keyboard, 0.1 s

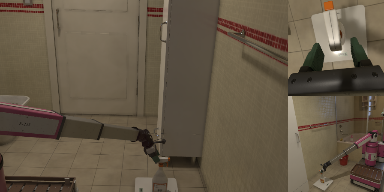R 114 1007 1561, 50 87 1, 1 0 -100, 58. Camera 1302, 1 35 94, 100 -3 0

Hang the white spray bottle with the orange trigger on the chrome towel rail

> d8 f6 x4
